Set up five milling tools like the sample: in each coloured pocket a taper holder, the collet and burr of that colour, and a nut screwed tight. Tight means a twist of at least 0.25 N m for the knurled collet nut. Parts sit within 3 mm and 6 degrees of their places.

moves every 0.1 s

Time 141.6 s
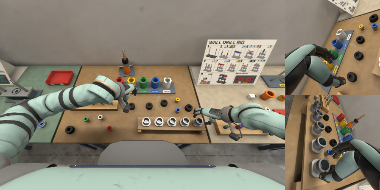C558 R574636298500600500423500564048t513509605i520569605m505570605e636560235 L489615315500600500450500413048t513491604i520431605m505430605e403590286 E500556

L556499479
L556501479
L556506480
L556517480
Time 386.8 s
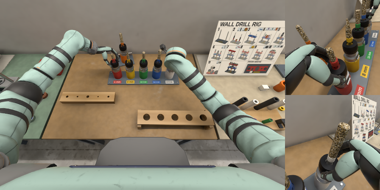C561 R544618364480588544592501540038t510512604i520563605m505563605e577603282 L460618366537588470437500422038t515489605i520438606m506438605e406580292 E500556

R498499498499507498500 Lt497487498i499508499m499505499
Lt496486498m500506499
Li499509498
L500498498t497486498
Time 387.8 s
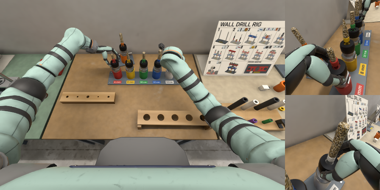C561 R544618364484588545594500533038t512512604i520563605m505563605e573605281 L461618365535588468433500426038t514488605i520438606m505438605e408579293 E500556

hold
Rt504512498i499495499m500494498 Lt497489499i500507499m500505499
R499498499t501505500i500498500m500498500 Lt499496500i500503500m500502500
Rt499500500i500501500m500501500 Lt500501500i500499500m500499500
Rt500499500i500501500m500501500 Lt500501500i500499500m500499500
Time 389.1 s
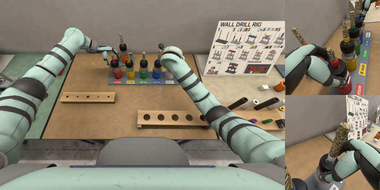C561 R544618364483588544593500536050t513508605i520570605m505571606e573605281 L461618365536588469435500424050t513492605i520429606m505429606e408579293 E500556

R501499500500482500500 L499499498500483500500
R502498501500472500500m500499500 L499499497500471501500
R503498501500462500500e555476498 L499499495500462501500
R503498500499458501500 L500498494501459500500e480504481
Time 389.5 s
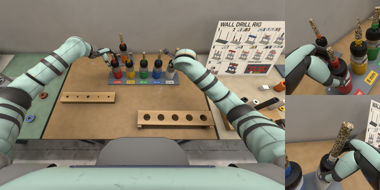C561 R543619365466589531567499575049t513508605i520570605m505570606e590599280 L460618365545589488477499403050t513492605i520429606m505429606e398581285 E500556

R503498501499458501500t500502500i500498500m500498500 L501498495500459500500t500498500i500501500m500503500e493511486
R503497502500465501500t500505500m500497499 L501498497501466499500i499500500m500502500e502514492
R503497501501475501500t500502500i500499500 L500499499501475499500t500489499i499504500m500505499
R501497500500486501500t500505500i500495500m500495500 L499499499500486500500t500497500i500503500m500504500
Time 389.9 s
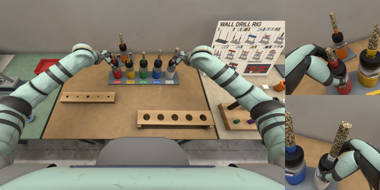C561 R544618365456589513527500596045t513511605i520568605m505567605e604589279 L460618365546588510522500402044t513488605i520431606m505433605e396585281 E500556

R500497500500495501500t500499500m500495500 Lt500501500i500504500m500505500
Ri500495500 Li500505500m500505500
Rt500499500i500495500m501500500 L500499500i500506500m500501500
Rt500506499i500498499m500498499 Li500506500m500499500
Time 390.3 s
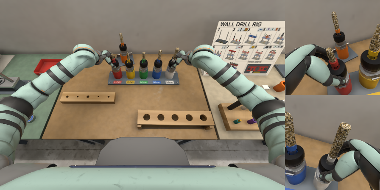C561 R544618365455588512525500597042t513510605i520564606m505564605e605588279 L460618365546588511523500403042t513490605i520436606m505436606e397586281 E500556

Rt501519497i499493499m500493498 Lt500499500i500502500m500501500
Rt502529493i499488497m499487496 Lt501487498i500506498m500507498
Rt503530492i499486497m499486496 Lt502476495i499512497m500512496
Rt503531492i499485497m499485496 Lt502469492i498516496m500515495
Lt501477495i498512497m500511497
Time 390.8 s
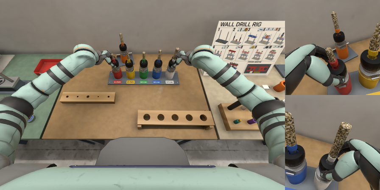C561 R544618365455588512525500597037t512513604i521562605m505563605e605588279 L460618365546588511523500403038t513488604i520438605m505437605e397586281 E500556

Lt501480496m500510497
Rt503531491m500485495
R500498498500505500500 L500498499500505500500i499511498
R500498498500512500500 L500498500500512500500
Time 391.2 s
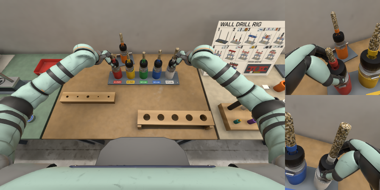C561 R544618365455588513528500596037t512513604i521562605m505563605e605588279 L460618365546588509520500402038t513488604i520438605m506437605e397586281 E500556

R500498498500516500500 L499498500501516500500
R500498498500518500500 L500498500501518500500t500476495i499512498m499510498
R500498497500519500500 L500497500500519500500t499474494i499514497m499511497
R500499497501519500500 L500497500500519500500t499471492i499515496m500512496
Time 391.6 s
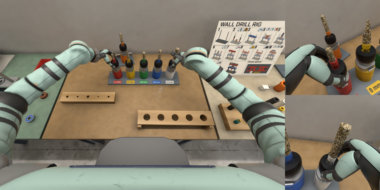C561 R544618365460588524552501586037t511513604i521562605m505563605e600593279 L460618365547588497494500400037t516488605i520438605m504438604e395581282 E500556

R499499498501519500500 L500497500500519500500t498471492
R499498498500519500500t506530491i497485496 L500497500500519499500t496471492m501512497
R499499498500518499500 L501497500500518500500
R499499498500515499500e480507505 L501497500500516500500
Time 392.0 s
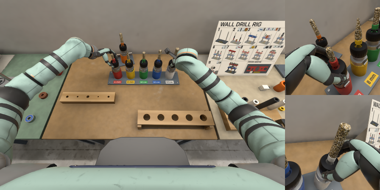C561 R544618364468588534573500568036t509514604i521562606m505563605e590599280 L461618365544588485467500406036t518488605i520439605m505439604e397579285 E500556

R500499498500509500500t510530492 L500497499500510500500
R500499499501504500500 Lt493471492m500511497
L500497498499502500500
Lt491471491
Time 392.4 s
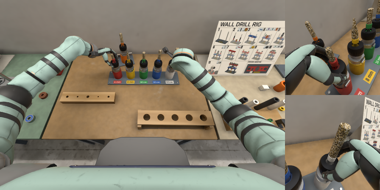C561 R544618364471588537579500562036t509514604i521562605m505563605e588600281 L460618365543588482460501408036t518488605i520439605m504439604e399579287 E500556

Rt511530491i497484496
Rt510525494i497487497m499487496 Lt495476494i499511498m501509498
Rt504510499i499495499m500495499 Lt497491499i500504499m501504499
Rt500499500i500501500m500501500 Lt500501500i500499500m500499500
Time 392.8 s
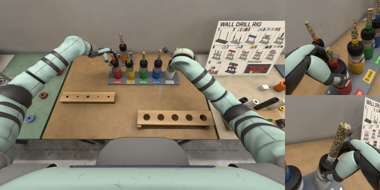C561 R544618364471588537578500562037t509513604i521563606m505563605e588600281 L460618365543588482460501408037t518488605i520438605m504439604e399579287 E500556

Rt500499500 Lt500502500i500499500
Rt500499500i500502500m500502500 L500497499t500502500i500499500m500498500
Rt500499500i500502500m500502500 L500498499500501500500t500502500i500498500m500498500
Rt501495500i500505500m500505500 Lt499504500i500495500m500495500
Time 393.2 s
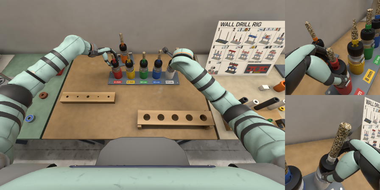C561 R544618364471588537579500562041t508511604i521564606m505565605e588600281 L461618365543588481459500409042t519491605i520436605m504437604e399579287 E500556

Rt503491500i500510500m500510500 Lt497507499i500490500m500491500
Rt504493500i499508500m500508500 Lt496505499m501492500
Rt503497501m500504500 Lt496502500m501494501
Lt497500500
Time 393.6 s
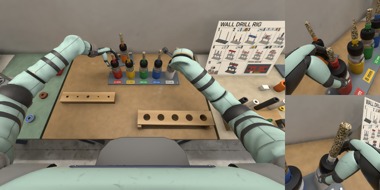C561 R544618365471588537579500561058t512504604i520574606m506574605e588600281 L460618365543588481459500409057t515496604i521426605m505427605e399579287 E500556

Rt501501500
hold
Lt499499500
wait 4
R501499498
hold
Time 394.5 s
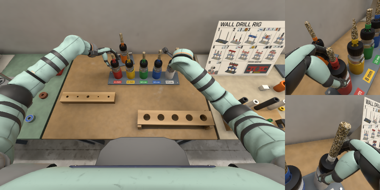C561 R544618364471588537579500561057t512505604i520574606m506574605e588600281 L460618365543588481459500409056t513495604i521426605m505426606e399579287 E500556

hold
R501490498 L500490499
R502479497500498499500 L500479498
R506468494499493497500e509490505 L499465497
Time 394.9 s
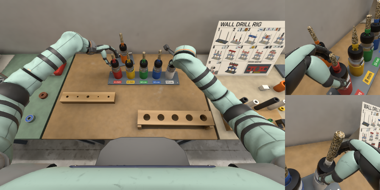C561 R544612363471589536577499564057t512505604i520574606m506574605e588599281 L460612365543588481459500409056t513495604i521426605m505426606e398577287 E500556

R512461489499487495500e520485503 L497453495501500502500
R519468482498479493500e534482494 L490454487502501505500
R525481476497472490500 L481462478503502507500
R529490472497469488500 L471476467505503510500
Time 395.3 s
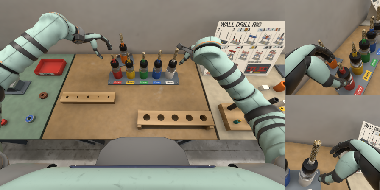C561 R553602355473593524550493586057t512505604i520574606m506574605e602592278 L453595358535593485457501410056t513495604i521426605m505426606e389566285 E500556

R530495471498467488500 L462489459507503513500
R529498472497466488500 L458496455507503515500
R529499472497466488500 L457500455507504515500
R529498472497466488500 L460507458506504514500
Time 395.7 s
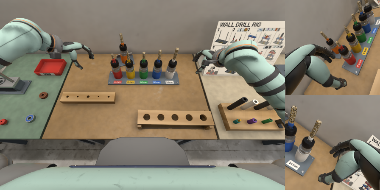C561 R566601343483598509500491600057t512505604i520574606m506574605e621581264 L435594340513599495453502412056t513495604i521426605m505426606e374557267 E500556

R529498472497467488500 L466514463505503513500
R527499474497469489500e519476474 L475516474503503510500
R524499478497473490500e513481480 L485514484502502506500
R517500484498481493500 L493508492
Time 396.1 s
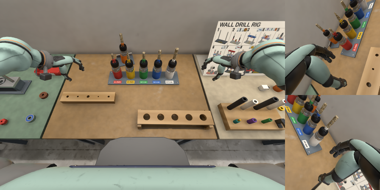C561 R578601332497600501457498590057t512505604i520574606m506574605e630570253 L425601331500600501450501413056t513495604i521426605m505426606e368550253 E500556

R510500490498488496500
R506499495499494498500
hold
hold
